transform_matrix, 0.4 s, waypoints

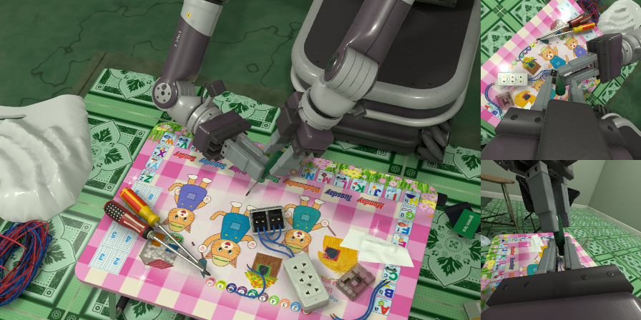R 625 -98 418, 42 90 -14, 86 -34 38, 17. L 622 -69 451, 19 -48 -86, -84 -54 11, 34. Camera 1347 201 1429, -56 -26 -78, -34 94 -7
right matrix: -0.297 0.859 0.416 0.625 0.279 -0.339 0.898 -0.098 0.913 0.383 -0.139 0.418; gripper: 0.017
left matrix: 0.514 -0.836 0.191 0.622 -0.696 -0.536 -0.478 -0.069 0.502 0.113 -0.857 0.451; gripper: 0.034

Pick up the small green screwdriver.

right matrix: -0.298 0.859 0.416 0.625 0.278 -0.339 0.899 -0.098 0.913 0.383 -0.138 0.418; gripper: 0.009
left matrix: 0.514 -0.835 0.194 0.623 -0.693 -0.538 -0.479 -0.073 0.505 0.112 -0.856 0.445
